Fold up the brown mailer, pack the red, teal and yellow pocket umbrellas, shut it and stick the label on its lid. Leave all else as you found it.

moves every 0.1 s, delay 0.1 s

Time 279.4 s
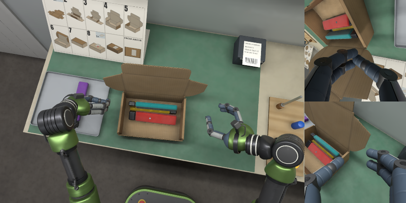C576 R553690288460553575580480557040t500471645i512528647m488528647e572695180 L456707304565572526430542558000t500503645i512496646m488495645e452695203

R491488513507490504500 L478493517491486486500m500509496
R491488514507489505500 L479493518490487485500
R491489514506489505500 L481493519489487485500
R491489516505490505500 L484493521488488485500
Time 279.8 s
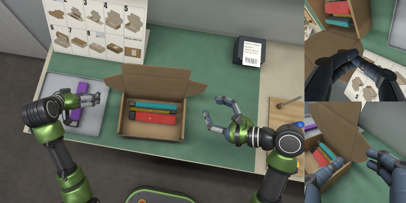C576 R550686293449545573574479564040t500471645i512528647m488528647e574692186 L448705310572563530431560541000t500502644i512497646m488496645e447692210

R491489517505490505500 L488494522487490485500
R490489518505490506500 L493495523486491485500
R490489518505490507500 L496497523485492486500
R490488518504490507500 L499497523485493486500
